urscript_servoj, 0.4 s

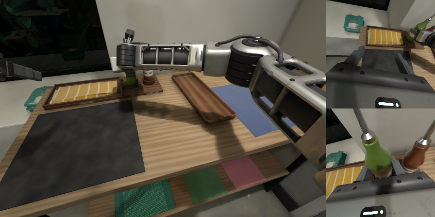R joints 93 17 -96 74 36 -62 78, 692 -66 891, 86 -4 -50, -4 -100 0, 53. L joints 139 59 -122 125 -109 54 -118, 495 199 989, 77 -17 -61, -22 -98 0, 88. Torso joints 254. Base. Camera 121 -27 1137, 73 -24 -64, -31 -95 0
servoj([1.6153, 0.2939, -1.6808, 1.2988, 0.6240, -1.0752, 1.3608]) # right
rq_move(132) # right
servoj([2.4226, 1.0377, -2.1304, 2.1837, -1.8969, 0.9444, -2.0648]) # left
rq_move(51) # left
set_torso([0.254])
set_base([0.000, 0.000, 0.0000])

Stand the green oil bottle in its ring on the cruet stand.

servoj([1.6102, 0.2934, -1.6814, 1.3001, 0.6167, -1.0743, 1.3660]) # right
rq_move(155) # right
